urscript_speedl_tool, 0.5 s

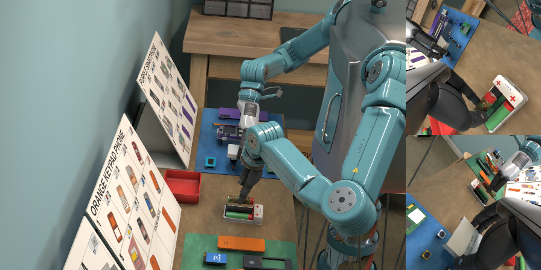R 173 891 1642, -14 99 1, -7 0 -100, 53, tips 15 12 124, 21 81 125, 4 81 125. L 158 902 1417, -27 95 -15, -9 -18 -98, 7, tips 15 -29 124, 16 -58 125, 7 -45 66. Base. Camera 961, 3 46 89, 100 -6 0

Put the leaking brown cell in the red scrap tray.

speedl(in_tool([0.000, 0.000, 0.000, 0.00, 0.00, 0.00]), a=5) # right
rq_move(152) # right
set_thumb([0.000, 0.000, 0.000]) # right
set_index([0.000, 0.000, 0.000]) # right
set_middle([0.000, 0.000, 0.000]) # right
speedl(in_tool([0.000, 0.001, -0.005, 0.05, 0.01, -0.01]), a=5) # left
rq_move(255) # left
set_thumb([-0.001, -0.005, -0.001]) # left
set_index([0.000, 0.000, 0.000]) # left
set_middle([0.000, 0.000, 0.000]) # left
set_base([0.000, 0.000, 0.000])
